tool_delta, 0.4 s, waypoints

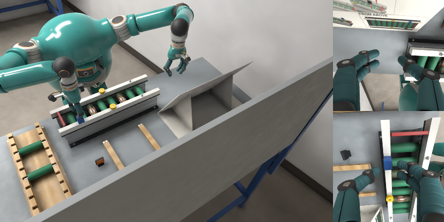R -321 808 696, -2 100 4, -56 -4 83, 33, tips 0 -25 145, 12 25 147, -12 24 147. L 80 792 948, -1 100 1, -82 0 -57, 36, tips 0 27 146, 12 -26 147, -12 -26 147. Base. Camera 984, 4 75 66, 100 -5 0

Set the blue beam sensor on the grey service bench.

R499498526500500500500t500500500i500500500m500500500 L500500500500500500501i500500500m500500500 B500500500
